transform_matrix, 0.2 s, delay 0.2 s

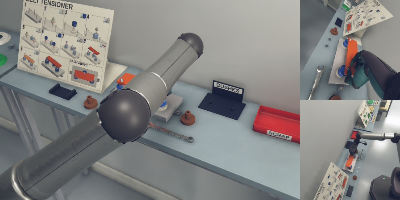R 625 -71 962, 1 -1 -100, 29 96 -1, 8, tips 17 30 106, 18 64 108, 6 43 74, -10 40 66, -22 40 59. Base. Camera -100 -523 1641, 64 43 -64, 52 -85 -6
matrix: -0.958 0.285 0.006 0.625 0.285 0.958 -0.011 -0.071 -0.009 -0.009 -1.000 0.962; gripper: 0.008; thumb: 0.017 0.030 0.106; index: 0.018 0.064 0.108; middle: 0.006 0.043 0.074; ring: -0.010 0.040 0.066; little: -0.022 0.040 0.059
base: 0.000 0.000 0.000

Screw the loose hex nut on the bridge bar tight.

matrix: -0.999 0.038 -0.001 0.624 0.038 0.999 0.002 -0.071 0.001 0.002 -1.000 0.957; gripper: 0.009; index: 0.017 0.064 0.108; little: -0.021 0.040 0.059
